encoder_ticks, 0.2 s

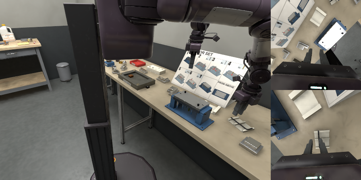R joints 87 11 -127 57 -54 19 -134, 579 -125 74, -3 4 -100, 99 12 -2, 22. L joints 111 28 -113 116 -70 11 -33, 405 86 252, 0 0 -100, -48 -88 0, 26. Torso joints 916. Base. Camera -7 -592 510, 13 86 -49, 99 -15 1
3033,2176,603,2699,1433,2262,521,22,3311,2368,760,3369,1248,2170,1676,26,916,0,0,2048

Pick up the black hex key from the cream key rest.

3019,2147,591,2662,1434,2258,523,22,3330,2370,757,3369,1248,2189,1776,26,915,0,0,2048
